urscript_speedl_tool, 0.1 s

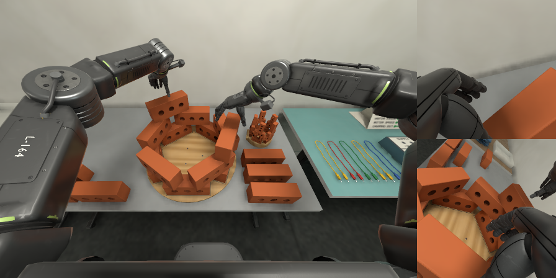R 80 336 379, -1 100 0, -95 -1 31, 81, tips 13 -11 103, 18 89 104, 3 90 105, -10 90 102, -23 86 87. L -206 339 595, 0 100 0, 59 0 -81, 81, tips 13 11 103, 18 -88 105, 3 -89 106, -11 -90 102, -23 -88 86. Base. Head 0 49. Camera 660, 0 75 66, 100 0 0

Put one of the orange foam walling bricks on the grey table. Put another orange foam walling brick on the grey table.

speedl(in_tool([-0.008, -0.003, 0.004, 0.00, 0.00, 0.00]), a=5) # right
rq_move(0) # right
set_thumb([0.000, 0.000, 0.000]) # right
set_index([0.000, 0.000, 0.000]) # right
set_middle([0.000, 0.000, 0.000]) # right
set_ring([0.000, 0.000, 0.000]) # right
set_little([0.000, 0.000, 0.000]) # right
speedl(in_tool([0.008, -0.001, 0.004, 0.00, 0.00, 0.00]), a=5) # left
rq_move(0) # left
set_thumb([0.000, 0.000, 0.000]) # left
set_index([0.000, 0.000, 0.000]) # left
set_middle([0.000, 0.000, 0.000]) # left
set_ring([0.000, 0.000, 0.000]) # left
set_little([0.000, 0.000, 0.000]) # left
set_base([-0.001, 0.003, 0.00])
set_head([0.00, 0.00])
